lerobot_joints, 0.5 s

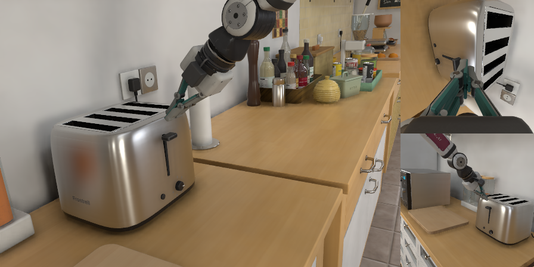R joints 54 18 5 112 5 5 -97, 655 -470 241, 49 -52 -70, 47 -53 71, 0. Torso joints 447. Camera 750 226 414, -19 -93 -31, -97 23 -7
{"j1.pos": 54.1, "j2.pos": 17.8, "j3.pos": 5.2, "j4.pos": 111.9, "j5.pos": 5.3, "j6.pos": 5.2, "j7.pos": -97.0, "grip.pos": 0, "t1.pos": 447.3}

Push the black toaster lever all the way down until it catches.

{"j1.pos": 63.4, "j2.pos": 20.7, "j3.pos": 14.6, "j4.pos": 111.3, "j5.pos": 4.3, "j6.pos": 0.7, "j7.pos": -101.4, "grip.pos": 0, "t1.pos": 447.2}
